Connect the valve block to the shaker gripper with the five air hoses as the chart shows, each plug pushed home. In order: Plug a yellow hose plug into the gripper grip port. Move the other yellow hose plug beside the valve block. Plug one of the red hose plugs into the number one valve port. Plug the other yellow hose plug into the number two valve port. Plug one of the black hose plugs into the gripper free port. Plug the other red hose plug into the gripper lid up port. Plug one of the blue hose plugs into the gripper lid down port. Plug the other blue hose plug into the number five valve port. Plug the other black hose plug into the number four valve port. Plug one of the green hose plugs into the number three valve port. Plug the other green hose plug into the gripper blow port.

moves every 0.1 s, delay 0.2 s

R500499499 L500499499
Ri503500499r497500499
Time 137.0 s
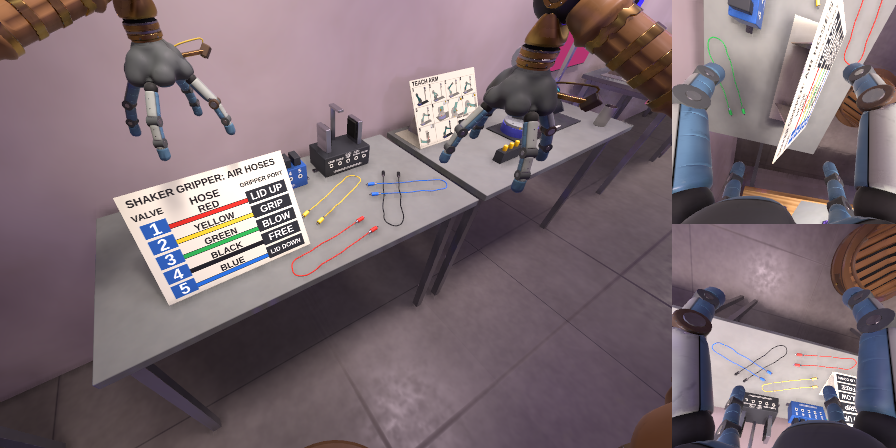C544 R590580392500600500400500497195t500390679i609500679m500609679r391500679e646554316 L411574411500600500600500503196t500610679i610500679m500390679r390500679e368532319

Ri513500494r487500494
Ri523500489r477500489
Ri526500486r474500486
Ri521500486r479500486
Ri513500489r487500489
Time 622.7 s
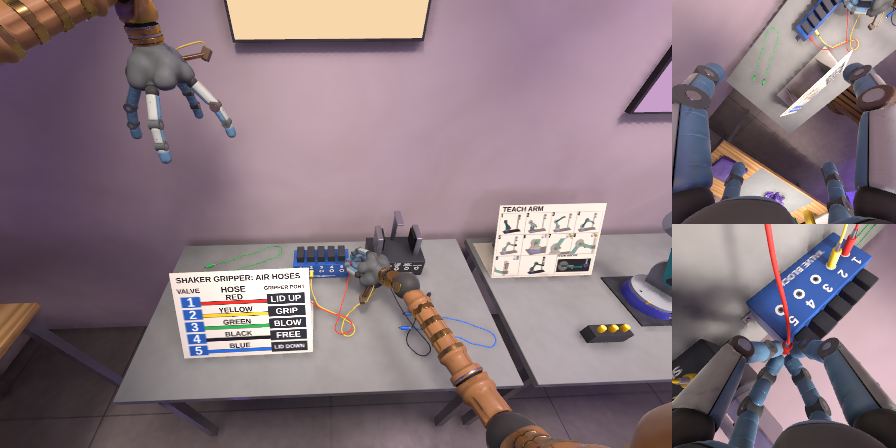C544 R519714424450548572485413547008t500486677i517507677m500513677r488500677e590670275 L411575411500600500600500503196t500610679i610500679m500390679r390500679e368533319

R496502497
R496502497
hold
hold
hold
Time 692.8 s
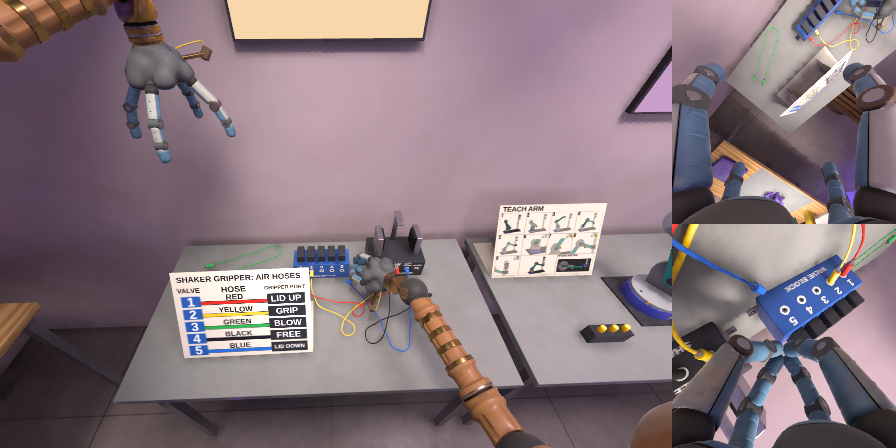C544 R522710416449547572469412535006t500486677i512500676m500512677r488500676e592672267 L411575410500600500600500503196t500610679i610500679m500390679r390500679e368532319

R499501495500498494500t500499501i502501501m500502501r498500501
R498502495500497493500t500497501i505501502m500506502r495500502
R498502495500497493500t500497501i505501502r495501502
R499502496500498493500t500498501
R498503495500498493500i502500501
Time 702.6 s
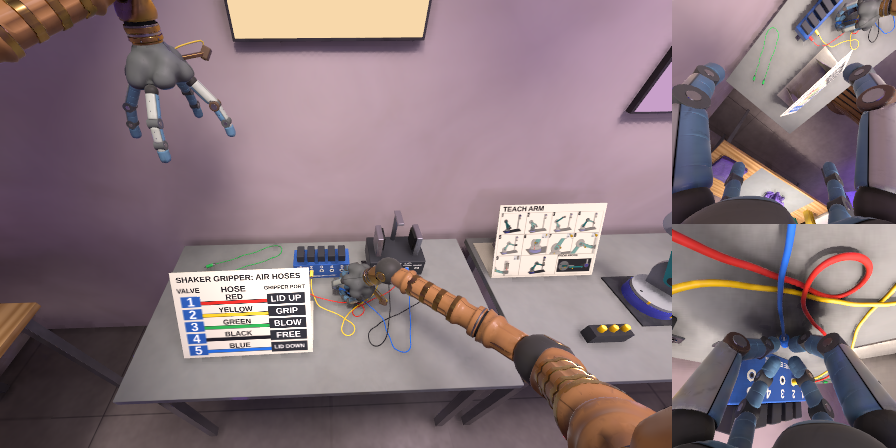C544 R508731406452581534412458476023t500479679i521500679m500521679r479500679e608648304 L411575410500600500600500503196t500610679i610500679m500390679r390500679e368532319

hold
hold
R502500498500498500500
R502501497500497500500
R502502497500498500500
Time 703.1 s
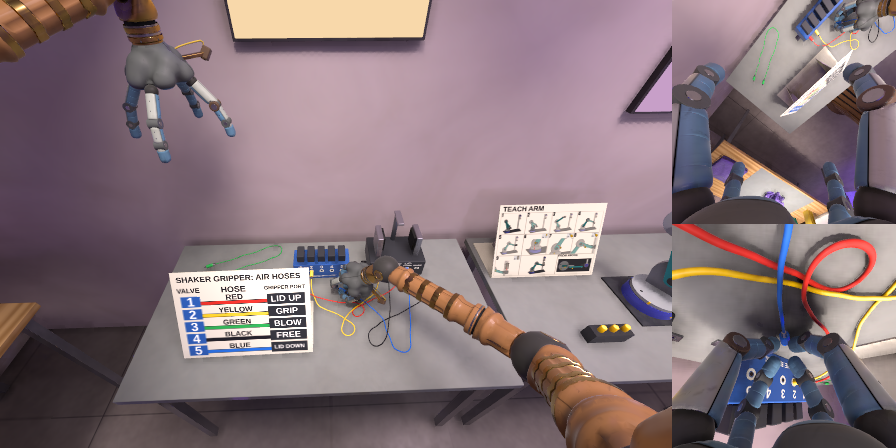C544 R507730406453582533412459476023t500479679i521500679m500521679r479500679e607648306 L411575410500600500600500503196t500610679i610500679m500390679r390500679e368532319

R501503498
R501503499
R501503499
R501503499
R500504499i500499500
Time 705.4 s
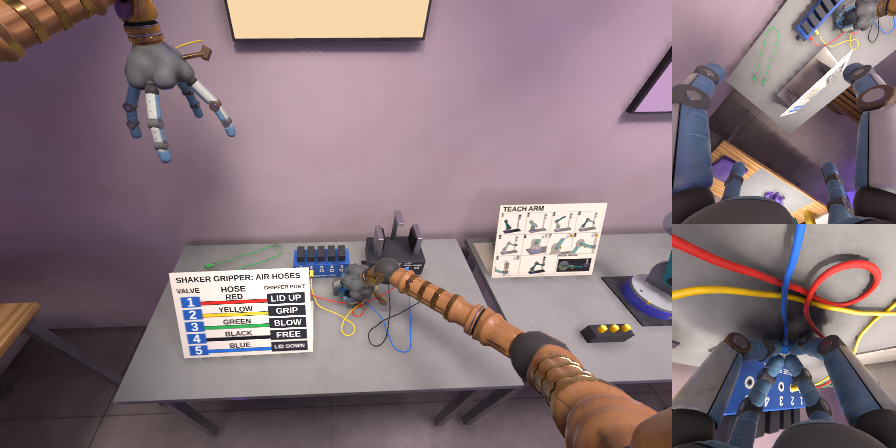C544 R508733406453582532412460474011t500483676i519503678m500513676r487500676e607648306 L411575410500600500600500503196t500610679i610500679m500390679r390500679e368532319

hold
R500500499
R499499499
hold
R500499498
R500498498i496496498m500501500r499500500
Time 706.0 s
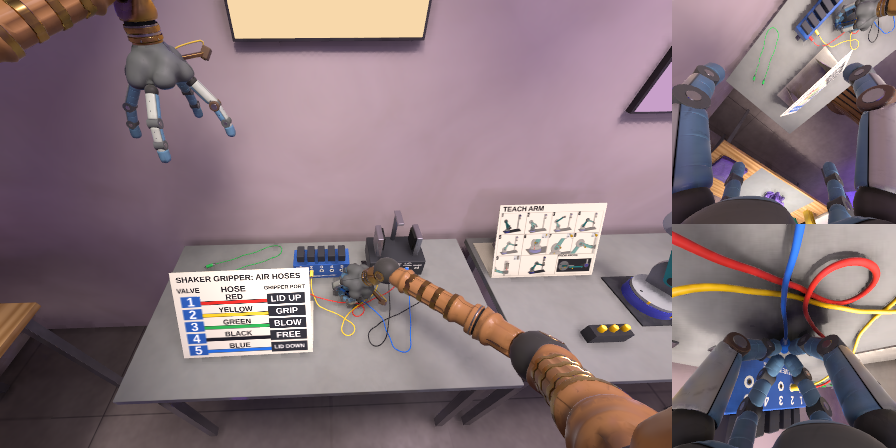C544 R507733406453582532412459474012t500482677i519502678m500513676r487500676e607648306 L411574410500600500600500503196t500610679i610500679m500390679r390500679e368532319

R500497498t500499500i498497499m500502501r498500501
R500495499
R501495499i498499499
R501495499
hold
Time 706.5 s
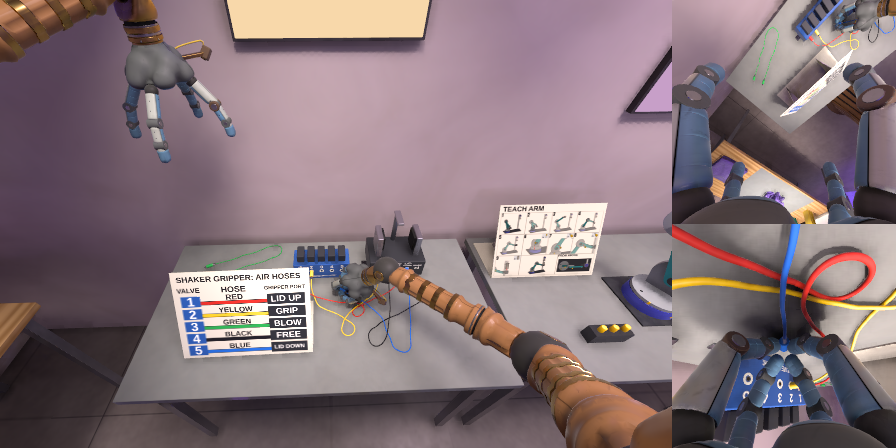C544 R507732406452582532412459474016t500480678i519501678m500515676r486500676e607648306 L411575410500600500600500503196t500610679i610500679m500390679r390500679e368532319

R501498499
hold
hold
R502496500501500501500
R503493501502501502500
R504491501503502504500
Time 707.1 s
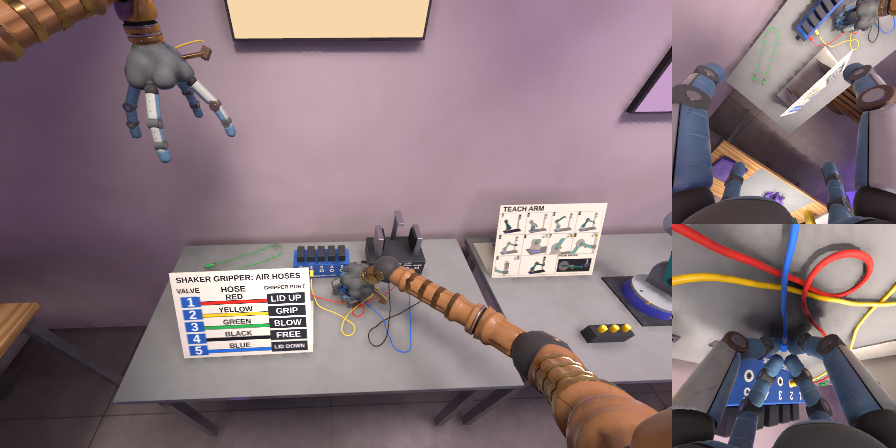C544 R507731406452582532413459474016t500480678i519501678m500515676r486500676e607648306 L411575410500600500600500503196t500610679i610500679m500390679r390500679e368532319

R504489500503502505500
R505489500503502505500
R505489501504503505500
R506489502504504505500
R505489501503504505500
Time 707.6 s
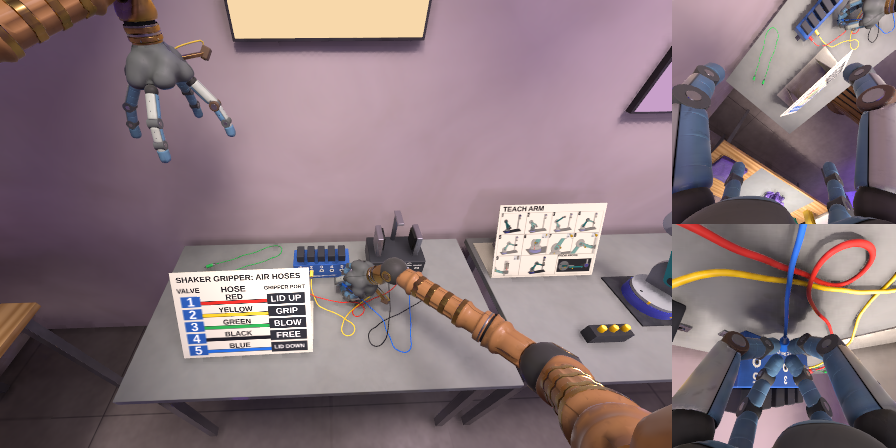C544 R509725407448576538415454475016t500480678i519501678m500515676r486500676e610650301 L411574410500600500600500503196t500610679i610500679m500390679r390500679e368532319

R505490502503505505500
R506491503503506504500
R506490503503505504500
R506489503503505505500
R507489504503506505500e500505492
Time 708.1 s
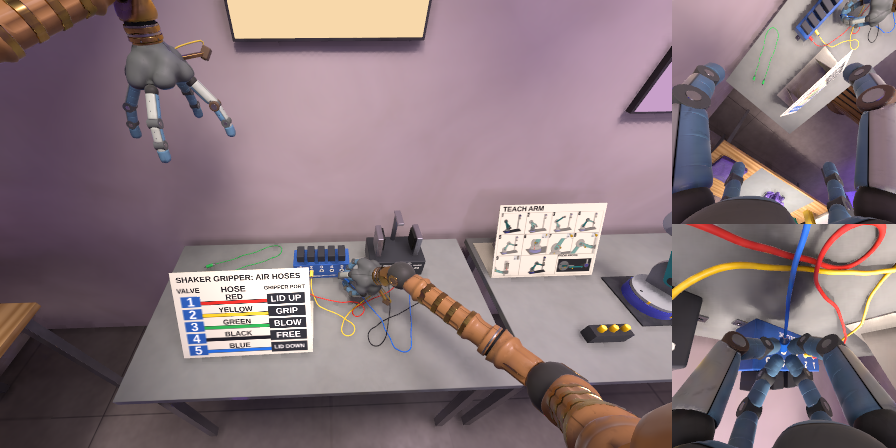C544 R512719409445568548417448480016t500480678i519501678m500515676r486500676e612655291 L411575410500600500600500503196t500610679i610500679m500390679r390500679e368532319

R506490504503505505500
R507491505503505505500
R506491505503506504500
R504491505502506504500
R503491506501506505500
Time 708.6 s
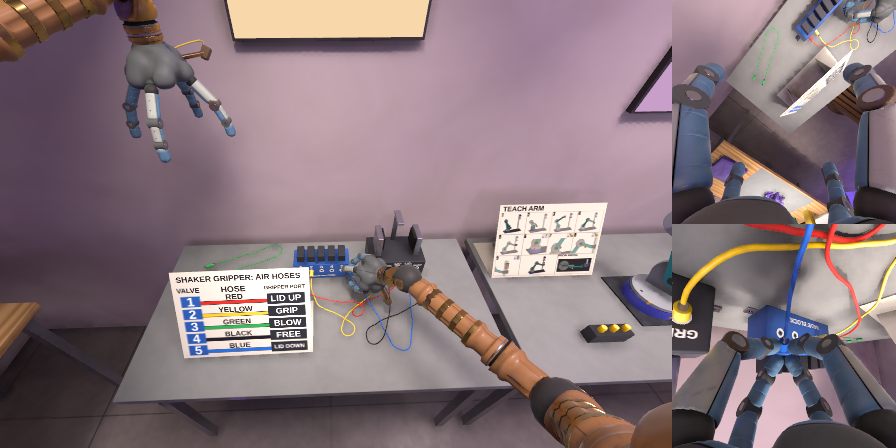C544 R515714413445561557420442485016t500480678i519501678m500515676r486500676e612657286 L411574410500600500600500503196t500610679i610500679m500390679r390500679e368532319

R505491508500507505500
R505491508499507505500
R506491509499507505500
R505492509499508505500
R505493509499508505500
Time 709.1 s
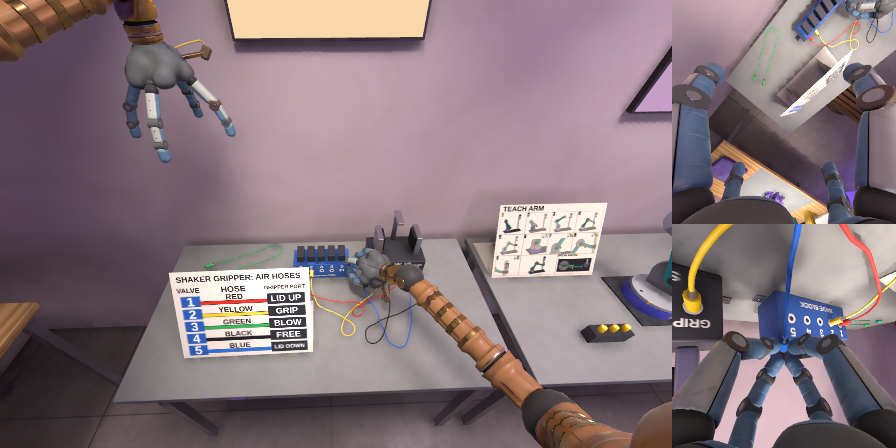C544 R518709417447556563425435495016t500480678i519501678m500515676r486500676e607661282 L411574410500600500600500503196t500610679i610500679m500390679r390500679e368532319

R504494507500507505500
R503496505499507505500
R501498503498506506500
R501498502498505506500
R500499501497504507500
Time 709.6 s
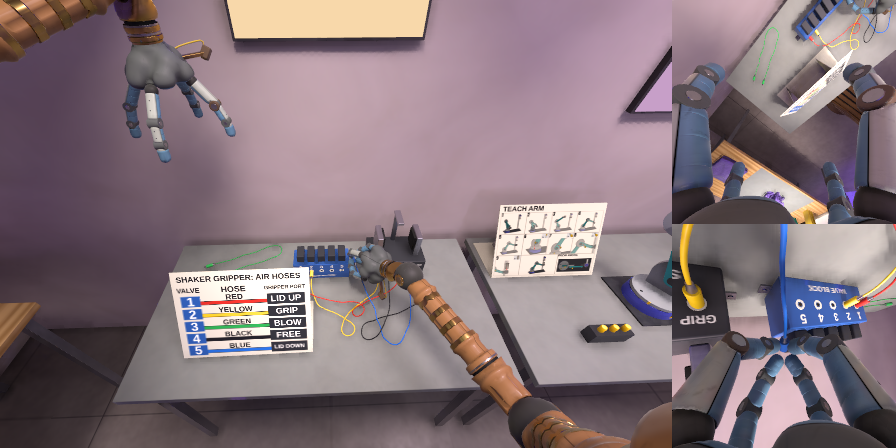C544 R520706422450553569432427507016t500480678i519501678m500515676r486500676e601665279 L411574410500600500600500503196t500610679i610500679m500390679r390500679e368532319

R500499501496504507500
R501500502496504507500
R501501501496504507500
R501501501496504507500
R499502500496504507500
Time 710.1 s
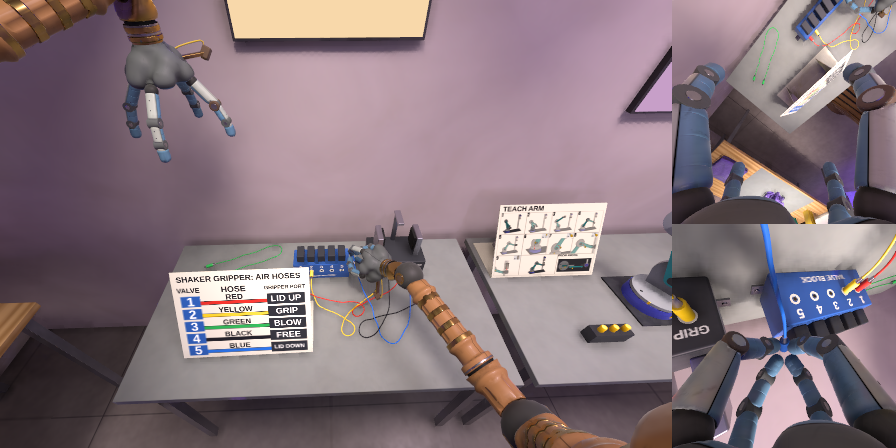C544 R520706424449551569443420517016t500480678i519501678m500515676r486500676e598666279 L411574410500600500600500503196t500610679i610500679m500390679r390500679e368532319

R499503500497503506500
R500503500497503505500
R501503500498502504500
R500501499499501502500
R501499499
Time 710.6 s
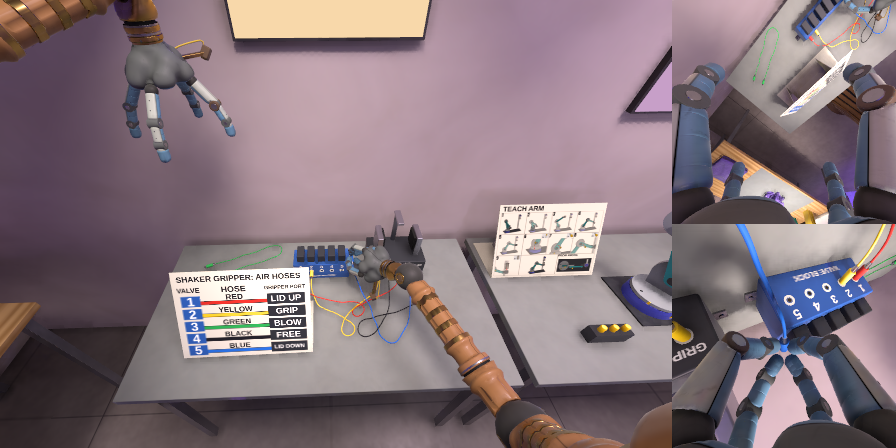C544 R519708425448550569454415526016t500480678i519501678m500515676r486500676e595667279 L411574410500600500600500503196t500610679i610500679m500390679r390500679e368532319

hold
hold
hold
R500500499
R500501498
R500501498
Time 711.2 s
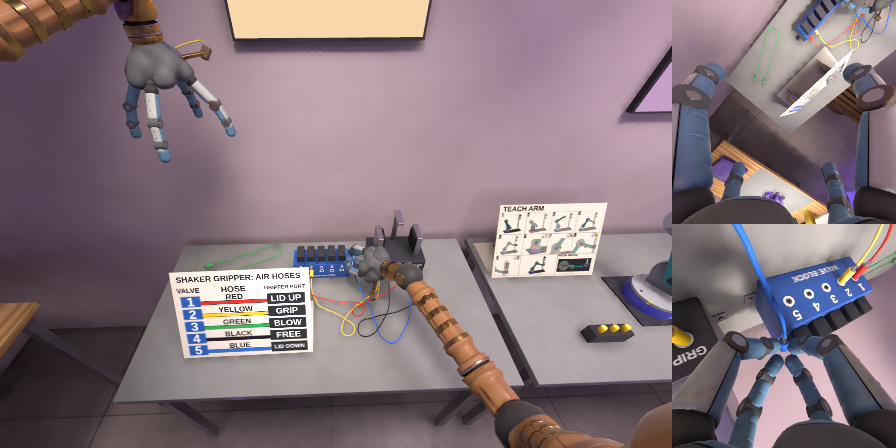C544 R519709425448550569455415527016t500480678i519501678m500515676r486500676e595668279 L411574410500600500600500503196t500610679i610500679m500390679r390500679e368532319

R500501498t500501500
R499502499
R501498499t500501500
hold
Ri499500499
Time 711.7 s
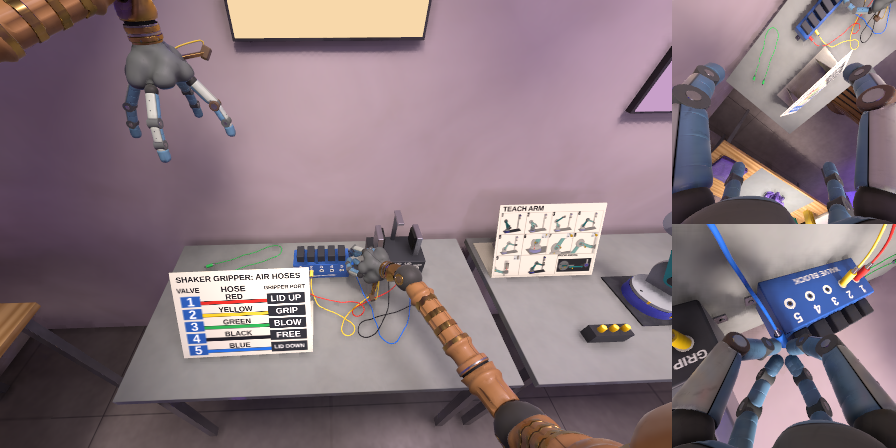C544 R519709425448550569454415527014t500481677i517500677m500515676r486500676e594668279 L411574410500600500600500503196t500610679i610500679m500390679r390500679e368532319

hold
hold
Rm500499500
Rt500501500i499500500r501500500
Ri498500500m500498499r502500499
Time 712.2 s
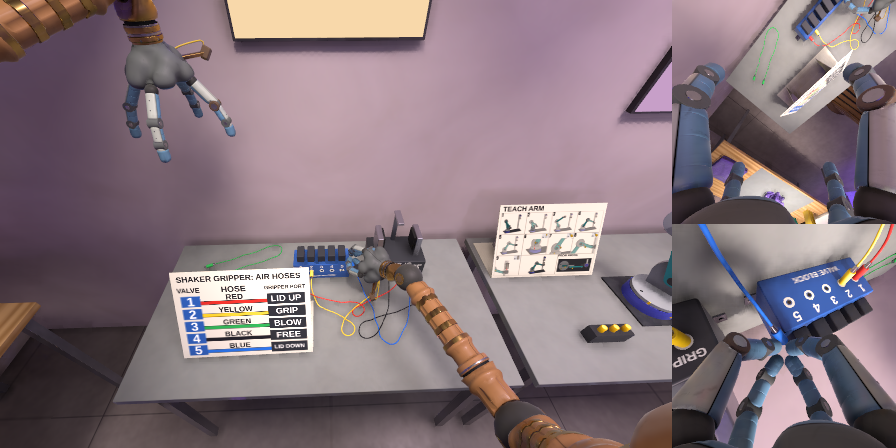C544 R519709425448550569455415527014t500482677i516500676m500515676r486500676e595668279 L411574410500600500600500503196t500610679i610500679m500390679r390500679e368532319

Rt500502500
Rt500500502i502500503m500502503r498500503
Rt500498501i503500502m500503502r497500502
Rt500502499i497500499m500496499r503500499
Rt500505498i493500497m500493497r507500497
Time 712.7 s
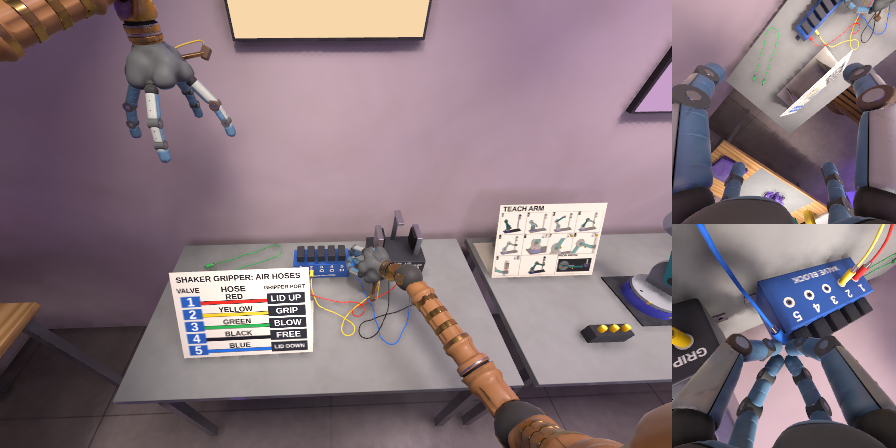C544 R519709425448550569455415527013t500483678i517500678m500515678r485500678e595668279 L411574410500600500600500503196t500610679i610500679m500390679r390500679e368532319

hold
Rt500502499i497500498
Rt500497502i504500502m500504502r496500502
Rt500498501i502500501m499501501r499500501
R501499498t500502499i496500499m499496498r504500498
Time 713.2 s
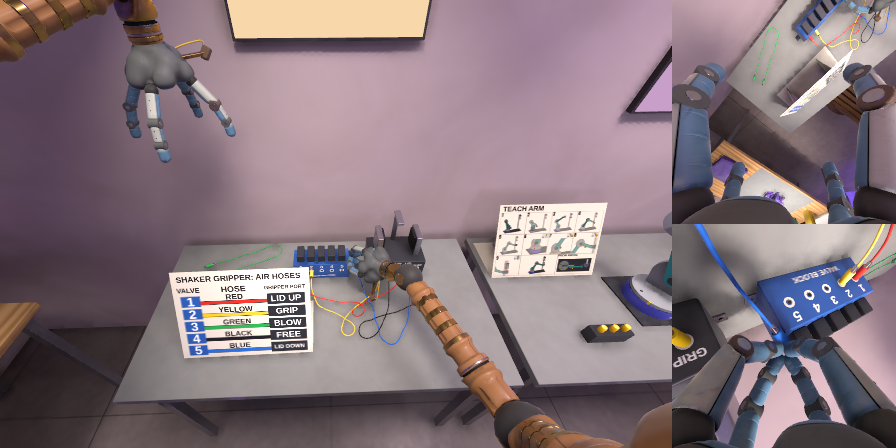C544 R519709425448550569455415527006t500486677i513500676m501512677r489500677e595668279 L411574410500600500600500503196t500610679i610500679m500390679r390500679e368532319

R502497498i494500497
R504496497t500499501i502500501m500503501r496500501
R505496497501499499500i503500502m500504502
R504497496503497499500
R504499496504495499500t500500501
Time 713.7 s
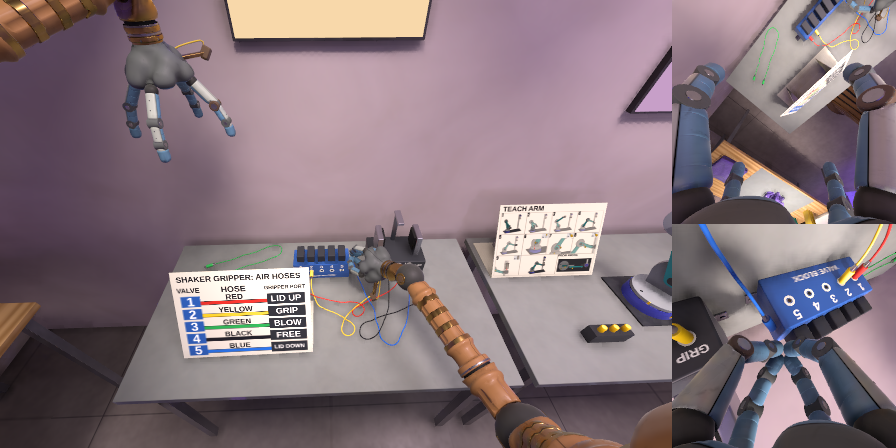C544 R520708424448550569454415527009t500485678i514500677m500513678r487499677e595668278 L411574410500600500600500503196t500610679i610500679m500390679r390500679e368532319

R505500496505494498500
R504501495506494498500
R504501495506494499500
R504501495505494498500
R503502495505494498500
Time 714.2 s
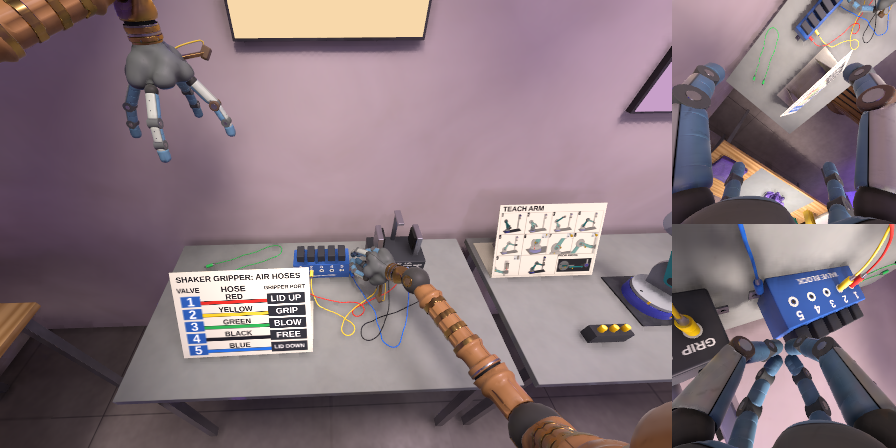C544 R522708422443545568449415514012t500484679i515500679m500515679r484500678e600666277 L411574410500600500600500503196t500610679i610500679m500390679r390500679e368532319

R503502495505494499500
R503503495505494499500
R502503495504495499500
R502503496504496499500e510492508
R502503496504496499500
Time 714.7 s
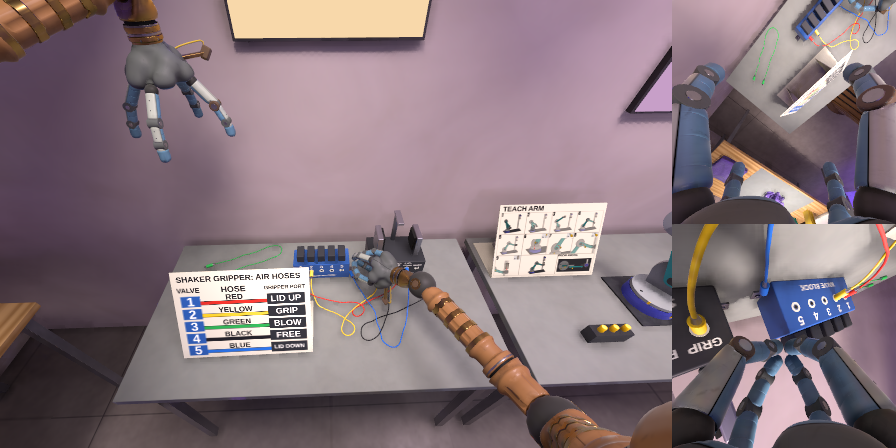C544 R523710420437541566446416500011t500484679i515500679m500515679r484500678e609662279 L411574410500600500600500503196t500610679i610500679m500390679r390500679e368532319

R502503496503496499500
R501502496502498499500
hold
hold
hold
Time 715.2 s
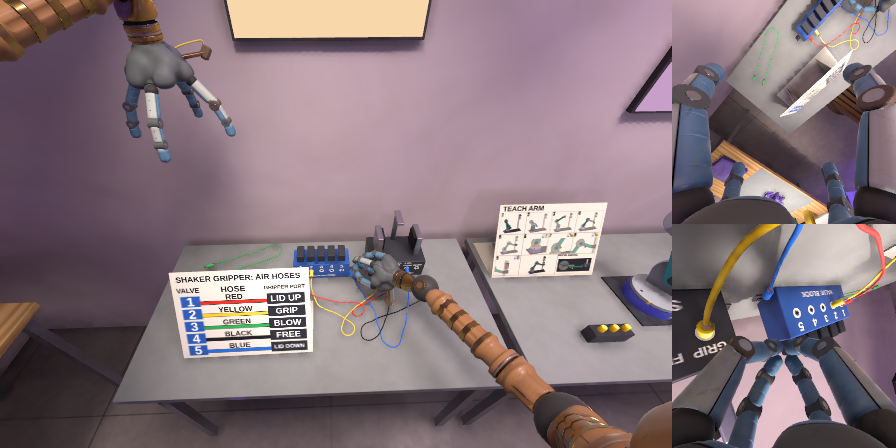C544 R523711419434539565444417493011t500484679i515500679m500515679r484500678e612660280 L411574410500600500600500503196t500610679i610500679m500390679r390500679e368532319

hold
R500499499t500496500i504500500m500504500r497500500
R499500500t500491500i509500500m500509500r492500500
R498501500
R498501500500499500500
R498500500
R497500500
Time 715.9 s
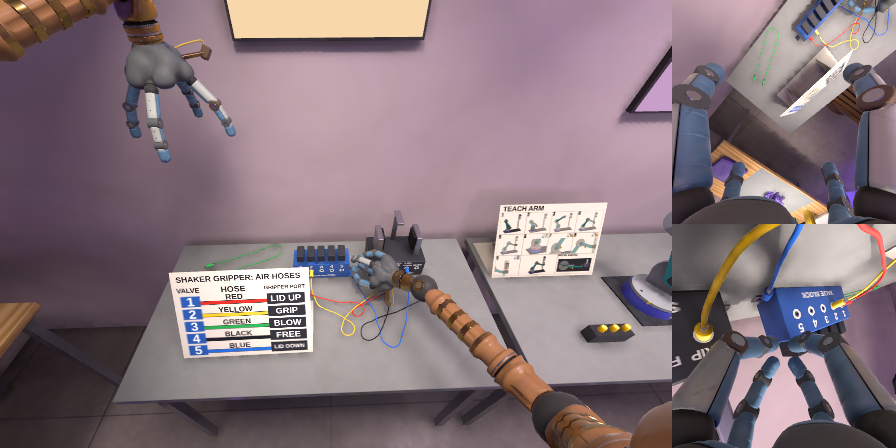C544 R523712419434539564444417493028t500476679i524500678m500523679r477500678e611660281 L411574410500600500600500503196t500610679i610500679m500390679r390500679e368532319

R497500500
hold
hold
R501499496497500498500t500502500i499500500m500499500
R502499493494500495500t500503499i497500499m500497499r502500499e515486512
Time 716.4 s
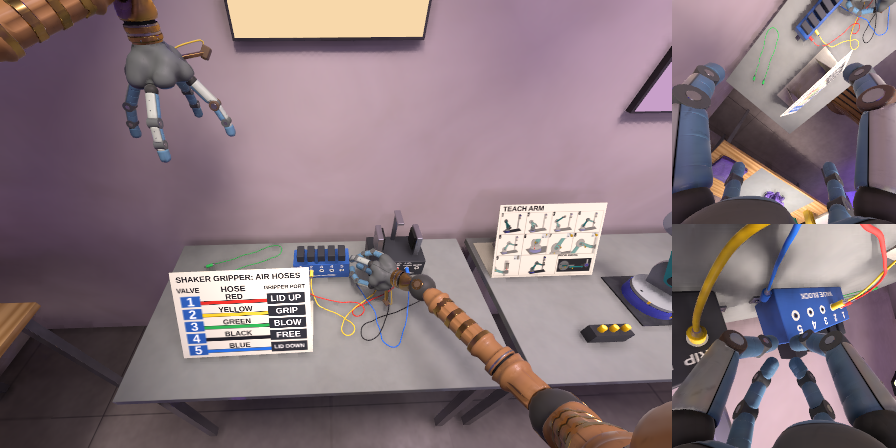C544 R522712420434539564444417492029t500475679i524500679m500524679r476500678e610660282 L411574410500600500600500503196t500610679i610500679m500390679r390500679e368532319

R503499491492501491500t500506498i493500497m500492497r507500497
R504499490490501489500t500501500i499500500m500499500r501500500
R504500490489501488500t500498500m500502501
R503501490488501488500t500497501
R503502491488502487500
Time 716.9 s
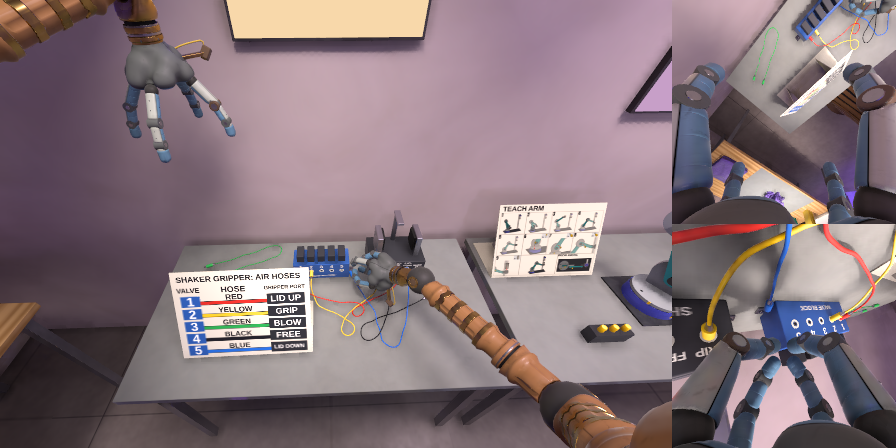C544 R523713416441556558433426504021t500479678i521500677m500520678r479500677e615656284 L411574410500600500600500503196t500610679i610500679m500390679r390500679e368532319

R502504490488501487500
R501505491488501487500
R500505491488501487500
R499507491488501488500
R499509492488501488500
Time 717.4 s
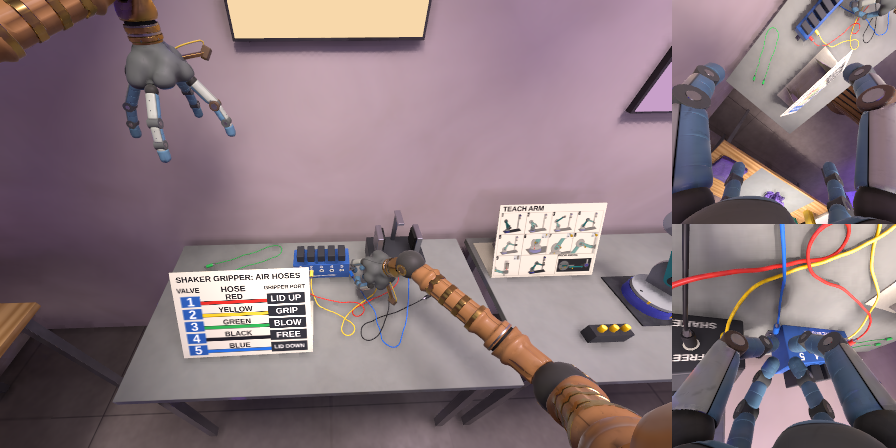C544 R525717411459580544418446521026t500477679i522500678m500523679r478500678e614653292 L411574410500600500600500503196t500610679i610500679m500390679r390500679e368532319

R498510493488501487500
R499511494488501487500
R499513494488501487500
R499515495489501488500
R499513495491501490500
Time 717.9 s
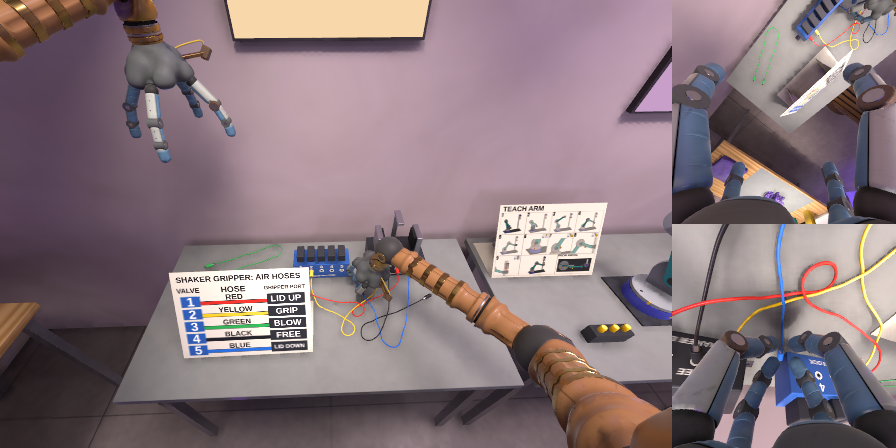C544 R525724406483596523409476533026t500477679i522500678m500523679r478500678e606644311 L411574410500600500600500503196t500610679i610500679m500390679r390500679e368532319

R500509496493501493500
R500504497496500496500
hold
hold
hold
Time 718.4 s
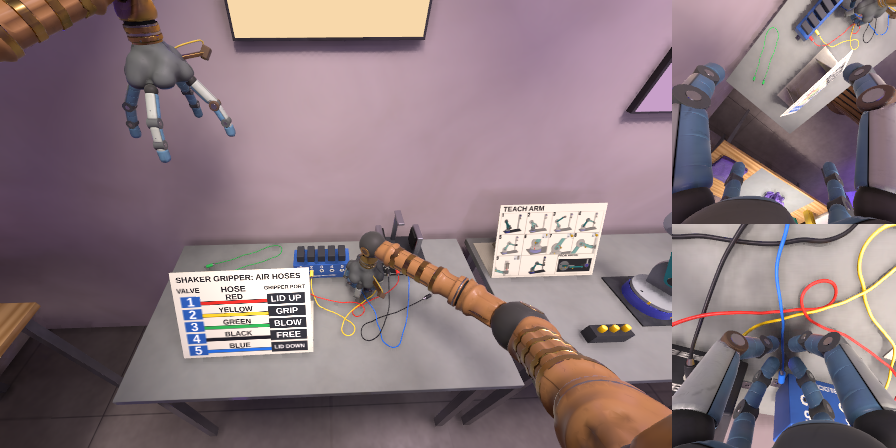C544 R525729404494599512407490536026t500477679i522500678m500523679r478500678e599641319 L411574410500600500600500503196t500610679i610500679m500390679r390500679e369532319

hold
R501501499499500499500
R502503499497500499500
R502504499497500499500
R502504498497500498500
R502504498497500498500
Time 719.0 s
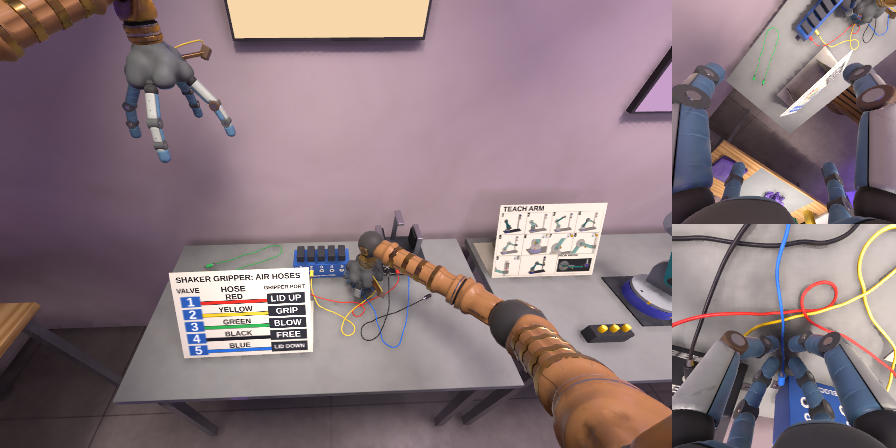C544 R526730404495599509407492536026t500477679i522500678m500523679r478500678e597640321 L411574410500600500600500503196t500610679i610500679m500390679r390500679e368532319

R502503499
R502503499e497497504
R501503498
R501503499
R501503499
